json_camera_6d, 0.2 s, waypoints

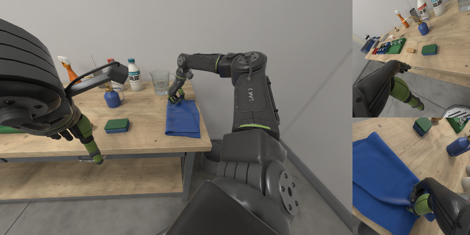R 24 -85 688, 36 67 64, -91 41 9, 0, tips 9 30 125, 20 36 95, 5 38 92, -13 83 121, -28 49 109. L -211 64 284, 0 78 63, 73 43 -53, 96, tips 15 12 123, 21 -106 124, 4 -106 125, -13 -107 122, -28 -104 102. Head -47 39. Camera 394, 0 -78 -63
{"right": {"position": [0.024, -0.085, 0.688], "rotation": [0.205, 0.616, -0.760, -0.909, 0.408, 0.085], "gripper": 0.000, "thumb": [0.009, 0.030, 0.125], "index": [0.020, 0.036, 0.095], "middle": [0.005, 0.038, 0.092], "ring": [-0.013, 0.083, 0.121], "little": [-0.028, 0.049, 0.109]}, "left": {"position": [-0.211, 0.064, 0.284], "rotation": [0.680, -0.460, 0.571, 0.733, 0.426, -0.530], "gripper": 0.096, "thumb": [0.015, 0.012, 0.123], "index": [0.021, -0.106, 0.124], "middle": [0.004, -0.106, 0.125], "ring": [-0.013, -0.107, 0.122], "little": [-0.028, -0.104, 0.102]}, "head": [-0.823, 0.678]}

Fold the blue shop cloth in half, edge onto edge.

{"right": {"position": [0.012, -0.085, 0.687], "rotation": [0.205, 0.616, -0.760, -0.910, 0.406, 0.084], "gripper": 0.000, "thumb": [0.012, 0.044, 0.123], "index": [0.019, 0.031, 0.087], "middle": [0.006, 0.033, 0.087], "ring": [-0.013, 0.084, 0.122], "little": [-0.028, 0.049, 0.109]}, "left": {"position": [-0.210, 0.064, 0.284], "rotation": [0.680, -0.460, 0.571, 0.733, 0.426, -0.530], "gripper": 0.096, "thumb": [0.015, 0.012, 0.123], "index": [0.021, -0.106, 0.124], "middle": [0.004, -0.106, 0.125], "ring": [-0.013, -0.107, 0.122], "little": [-0.028, -0.104, 0.102]}, "head": [-0.822, 0.677]}
